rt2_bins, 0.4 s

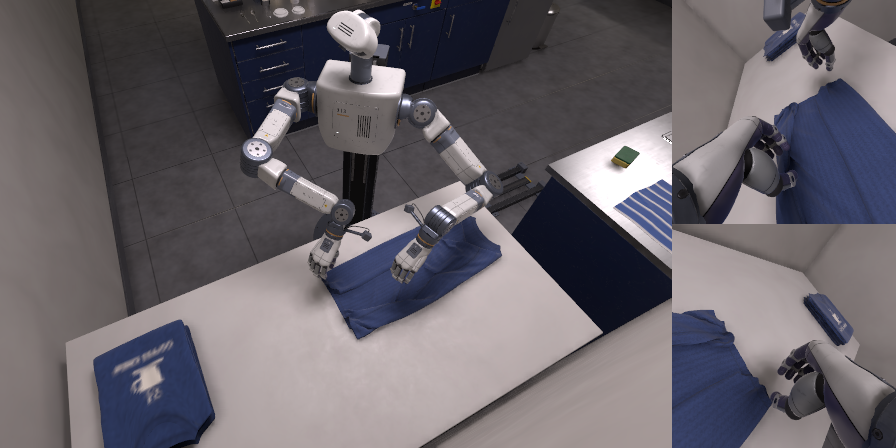R 592 16 102, 3 -1 -100, 93 -36 3, 27, tips 15 27 124, 21 68 125, 4 70 125, -13 68 122, -28 71 109. L 548 257 132, 0 -1 -100, -81 58 -1, 31, tips 14 -24 125, 21 -70 125, 4 -70 125, -13 -71 121, -28 -72 109. Base. Camera 1158 184 1183, -57 -14 -81, -24 97 0

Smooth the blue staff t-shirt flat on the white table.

0 139 140 128 126 124 146 196 128 130 129 128 125 128 128 124 128 128 127 128 128 126 128 89 158 128 129 128 153 173 128 128 128 128 128 128 128 128 128 128 128 128 128 128 128 128 128 128
